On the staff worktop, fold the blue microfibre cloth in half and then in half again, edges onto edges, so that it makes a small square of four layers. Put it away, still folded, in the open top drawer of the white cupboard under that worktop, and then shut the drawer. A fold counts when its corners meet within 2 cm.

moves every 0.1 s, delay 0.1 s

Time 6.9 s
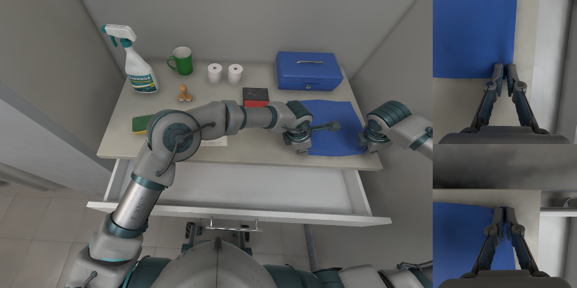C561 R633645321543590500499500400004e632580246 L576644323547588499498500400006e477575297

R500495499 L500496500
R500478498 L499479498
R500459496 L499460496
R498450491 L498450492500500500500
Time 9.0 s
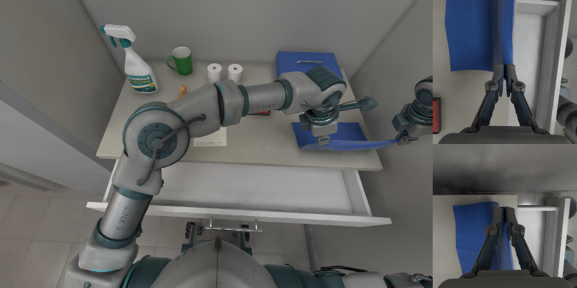C561 R633614315542591499498500400004e629571238 L575613316547588499498500400003e474562288

R494512521500501501500e494499523 L493512520
R495515528500501502500 L494515527500501498500
R498515529501500502500 L498515528500500497500
R500519530501499502500 L499519529
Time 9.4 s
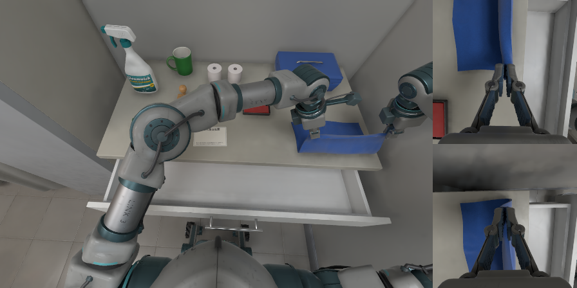C562 R631621326540592498497499400004e625570248 L573620328549587498497500400003e473569294

R500525533501499503500 L500525531500500498500
R500531533501500503500 L500530532500500497500
R500533531501500502500 L499533530501500497500
R500529523502499502500 L499530523501500497500
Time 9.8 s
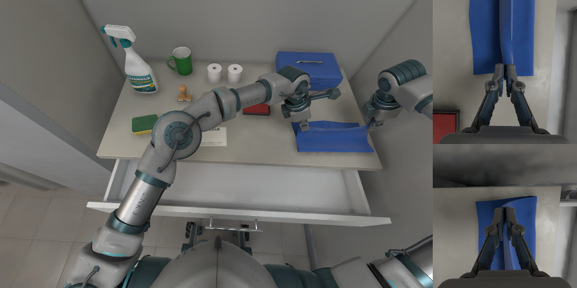C562 R632634341536593498497499400004e620573262 L574633342552585497497499400003e477584299

R500524516 L499523515
R500517509501500501500 L499516508501499498500
R499511504500500501518 L499511503501499499519
R499505501 L498505501
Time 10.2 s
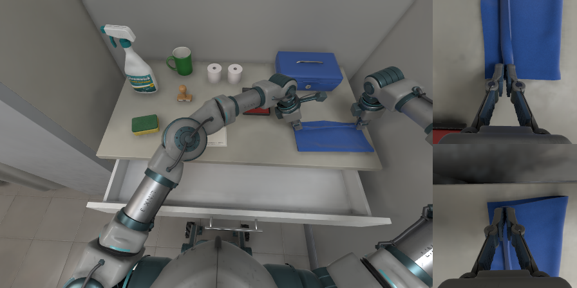C562 R632643346534594498497499400004e619577267 L574642347554584498497500400009e479591301

R499500499
hold
R499496499501500500512 L498497498500500499512
R499487501 L498488500
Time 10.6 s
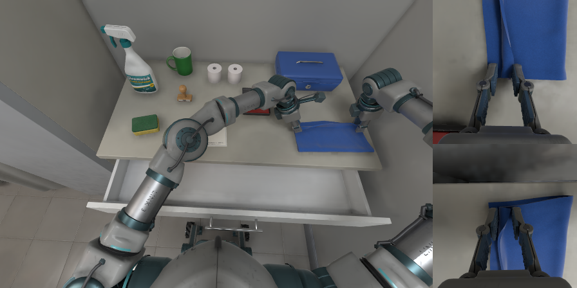C562 R632643346534594499497500400030e619577267 L574642347554584498497500400030e479591301

R498479502501502501506 L496476502500500500511
R498480501503511503500 L485462498500500503500
R498485499506520505500 L471453494500500505507
R498488497507524507500 L458454490501500506500e471461498
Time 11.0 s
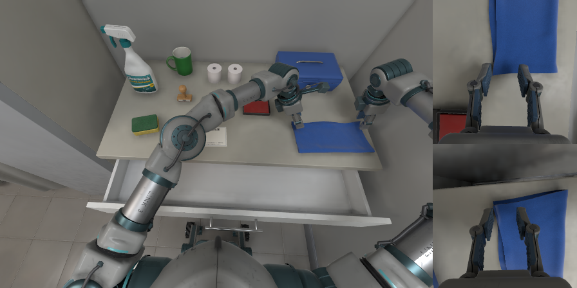C562 R632636347530595499481504402036e617575267 L568628348551586499497500400048e475583300

R499489497507524507504 L450463486500500506506e461462498
R500489496507525507500 L444471483500500506500e455465497
R500490495508525507500 L442477482499501506507e454470494
R500491493508524507500 L441482482499501506500
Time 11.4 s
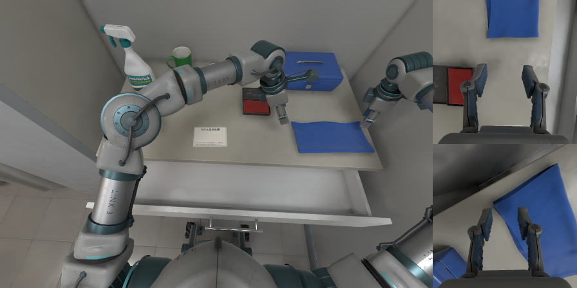C562 R632632346519598500445511417040e619575265 L546615341544590500498501400061e453564297

R501492492507524507504 L440485481499500507507
R502495491507525507500 L439489481499500507500
R502498491507525506500 L439492481500501507507e457485486
R501501491507524506500 L439494480499501507500e458487483
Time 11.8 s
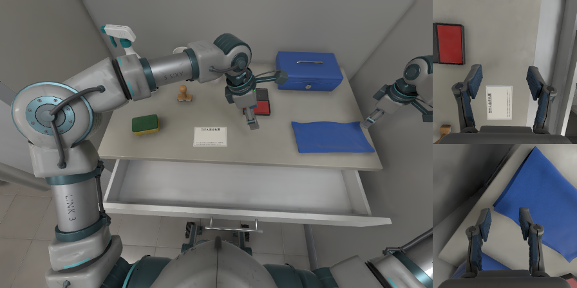C562 R634631343510599505417511445044e624575259 L520610333536593500497501400075e431555291

R501502492508524507504 L439494480499500507507
R502505494508525507500 L439496480499500507500
R501507496507525507500 L439497480499500507507
R499507497507524507500 L438499480499500507500e456508484
